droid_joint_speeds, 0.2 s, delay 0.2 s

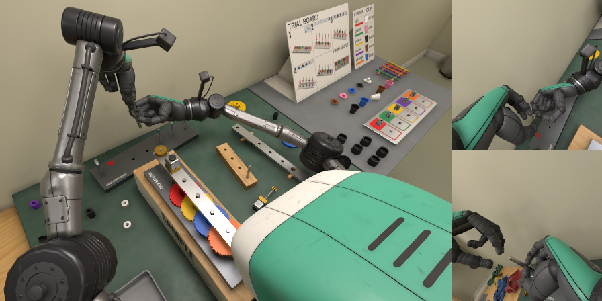R joints 97 32 -66 75 141 -30 26, 692 45 179, -25 97 0, 97 25 0, 0, tips 18 37 106, 19 55 108, 6 44 64, -10 42 57, -21 41 52. L joints 131 14 -65 55 76 -91 18, 683 45 252, -1 0 -100, -93 38 1, 16, tips 15 -25 124, 21 -55 125, 4 -56 126, -9 -31 69, -18 -29 77. Torso joints 81. Base. Camera 201 189 621, 48 -46 -75, -62 -78 8

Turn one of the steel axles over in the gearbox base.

[0.00, 0.00, 0.00, -0.01, 0.00, 0.00, 0.00, 1.00, 0.000, 0.000, 0.000, 0.000, 0.000, 0.000, 0.000, 0.000, 0.000, 0.000, 0.000, 0.000, 0.000, 0.000, 0.000, 0.00, 0.00, 0.00, 0.00, 0.00, 0.00, 0.00, 0.84, 0.000, 0.000, 0.000, 0.000, 0.000, 0.000, 0.000, 0.000, 0.000, 0.000, 0.000, 0.000, -0.001, -0.003, -0.014, 0.000, 0.000, 0.000, 0.00]
